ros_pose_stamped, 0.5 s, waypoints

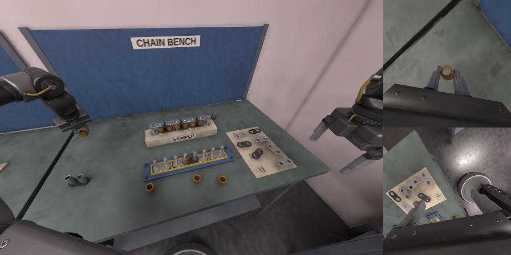R 448 -331 231, 0 0 -100, -98 -18 0, 110. L 481 648 96, 15 27 -95, 87 -49 0, 29. Base. Camera 133 18 533, 74 15 -66, 20 -98 0
right_pose: {position: {x: 0.4482, y: -0.3313, z: 0.2315}, orientation: {x: -0.767, y: 0.642, z: 0.000, w: 0.001}}
right_gripper: {position: 0.1100}
left_pose: {position: {x: 0.4808, y: 0.6484, z: 0.0955}, orientation: {x: -0.851, y: -0.500, z: -0.137, w: 0.079}}
left_gripper: {position: 0.0292}
base: {forward: 0.0000, left: 0.0000, turn_left: 0.000}

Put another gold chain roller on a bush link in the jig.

right_pose: {position: {x: 0.4482, y: -0.3318, z: 0.2312}, orientation: {x: -0.767, y: 0.642, z: 0.000, w: 0.001}}
left_pose: {position: {x: 0.4683, y: 0.4480, z: 0.1332}, orientation: {x: -0.752, y: -0.641, z: -0.118, w: 0.101}}
left_gripper: {position: 0.0003}
